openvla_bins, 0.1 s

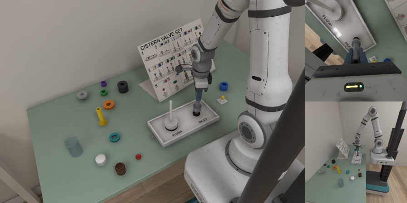R 199 -24 989, 7 71 70, 3 -71 71, 18. Base. Camera 1627, -7 -71 -70

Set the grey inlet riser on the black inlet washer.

128 129 129 128 128 128 0 128 128 128
